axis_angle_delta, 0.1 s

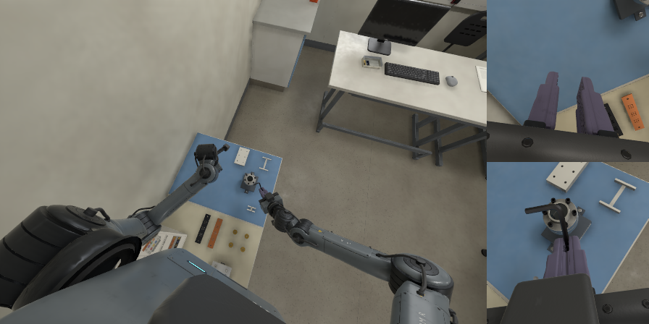R 366 2 195, 44 58 -69, 79 -61 -1, 5. L 348 258 231, 0 0 -100, -49 -87 0, 24. Base. Camera 207 25 1013, 29 16 -94, 47 -88 0

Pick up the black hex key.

right position: -0.4 0.4 -0.5; rotation: 0.76 -0.65 -0.05 9.7; gripper: 0.0
left position: 0.0 -4.5 0.7; rotation: 0.00 0.00 -1.00 1.5
base: 0.0 0.0 0.0
